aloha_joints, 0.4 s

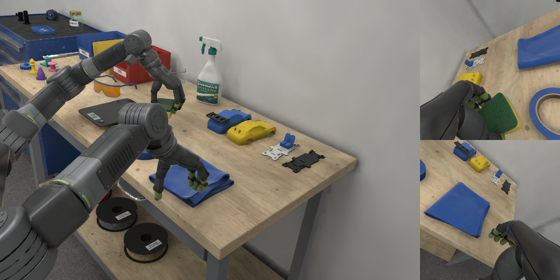R joints 132 12 -87 75 -82 73 -154, 577 64 93, -4 -4 -100, 75 66 -6, 80, tips 15 -1 124, 21 94 126, 4 95 126, -13 95 121, -28 96 107. L joints -21 103 71 88 100 -86 0, 500 474 111, 0 0 -100, -98 20 0, 48, tips 16 -9 125, 21 -73 126, 4 -71 126, -13 -68 122, -28 -67 109. Torso joints 114. Camera 632 -619 595, 1 88 -47, 100 3 8
[-0.372, 1.790, 1.245, 1.537, 1.746, -1.504, 0.004, 0.50, 0.016, -0.009, 0.125, 0.021, -0.073, 0.126, 0.004, -0.071, 0.126, -0.013, -0.068, 0.122, -0.028, -0.067, 0.109, 2.296, 0.211, -1.512, 1.315, -1.436, 1.282, -2.688, 0.84, 0.015, -0.001, 0.124, 0.021, 0.094, 0.126, 0.004, 0.095, 0.126, -0.013, 0.095, 0.121, -0.028, 0.096, 0.107, 0.114]

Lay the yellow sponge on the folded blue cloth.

[-0.401, 1.867, 1.231, 1.589, 1.848, -1.432, -0.008, 0.34, 0.015, -0.016, 0.124, 0.021, -0.070, 0.125, 0.004, -0.069, 0.125, -0.013, -0.066, 0.122, -0.028, -0.067, 0.109, 2.282, 0.332, -1.497, 1.371, -1.458, 1.255, -2.733, 0.84, 0.015, -0.001, 0.124, 0.021, 0.094, 0.126, 0.004, 0.095, 0.126, -0.013, 0.094, 0.121, -0.028, 0.096, 0.107, 0.115]
